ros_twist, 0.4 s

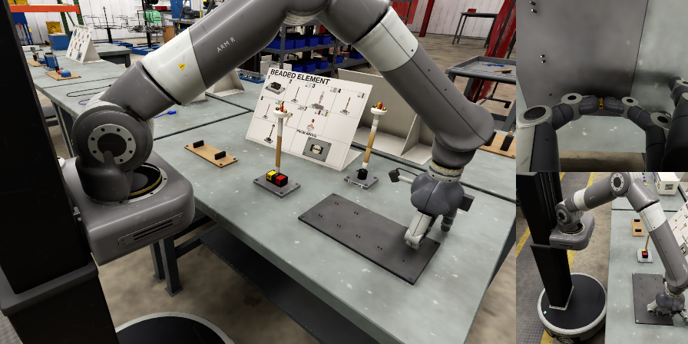R 592 -365 21, 0 0 -100, 100 10 0, 2, tips 0 -15 157, 30 103 172, 0 10 159, -30 103 173. Camera -52 -535 504, 56 66 -50, 77 -64 2

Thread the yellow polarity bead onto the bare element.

twist: {linear: {x: -0.006, y: 0.019, z: 0.098}, angular: {x: 0.00, y: 0.00, z: 0.00}}
gripper: {position: 0.000}
thumb: {thumb_x: 0.000, thumb_y: 0.000, thumb_z: 0.000}
index: {index_x: 0.000, index_y: -0.003, index_z: 0.001}
middle: {middle_x: 0.000, middle_y: 0.000, middle_z: 0.000}
ring: {ring_x: 0.000, ring_y: -0.006, ring_z: 0.000}
